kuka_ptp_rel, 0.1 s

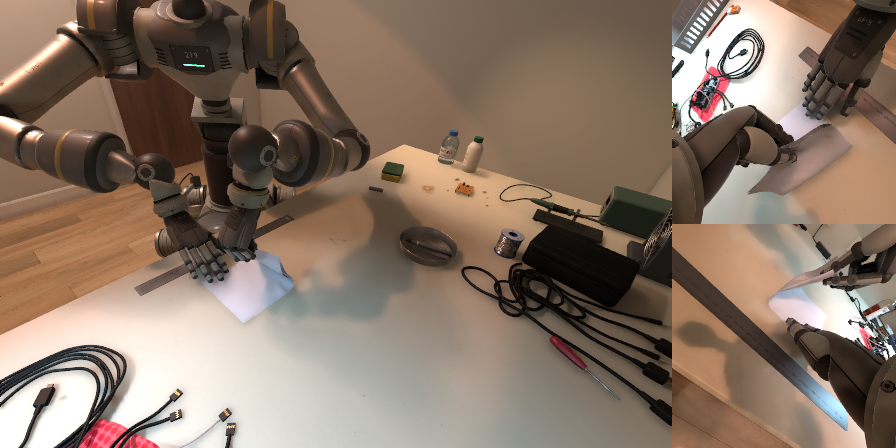R joints 93 29 -97 111 -143 57 -130, 560 33 735, -6 -6 -100, 70 71 -8, 26, tips 46 87 62, 22 120 81, 3 131 82, -15 123 80, -34 103 71. L joints 74 35 -45 101 56 -96 -1, 638 155 819, -27 29 -92, -64 66 40, 0, tips 13 -32 106, 22 -41 105, 6 -42 107, -8 -35 52, -18 -34 47. Torso joints 147. Camera 1106 242 1202, -82 13 -56, 10 99 7

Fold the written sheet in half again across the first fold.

R: GRIP(23.0)
R: SET_middle({middle_x 0.5, middle_y -1.1, middle_z 1.5})
L: PTP_REL {A1 2.08, A2 -2.90, A3 -2.10, A4 -4.61, A5 -0.72, A6 -2.15, A7 -0.59}
